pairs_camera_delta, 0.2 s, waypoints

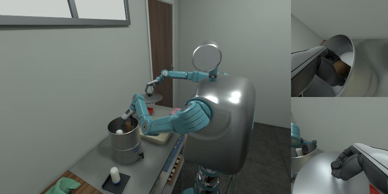R 37 -27 1229, -16 97 -17, -97 -11 23, 22, tips 16 27 124, 21 67 125, 4 60 125. L -133 215 1067, 9 91 41, 86 -28 43, 44, tips 14 -16 124, 21 -75 125, 3 -75 125. Base. Camera 851, -9 -91 -41

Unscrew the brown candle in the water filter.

R: position x=+0 y=+0 z=+0 rotation rx=+0.0 ry=+0.6 rz=+0.0 grip=-14 thumb thumb_x=+1 thumb_y=+9 thumb_z=-2 index index_x=+0 index_y=-6 index_z=-2 middle middle_x=+0 middle_y=-3 middle_z=-1 | L: rotation rx=+0.7 ry=+11.5 rz=+5.2 grip=+4 thumb thumb_x=+1 thumb_y=+4 thumb_z=+0 index index_x=+0 index_y=-5 index_z=+0 middle middle_x=+1 middle_y=-5 middle_z=+0
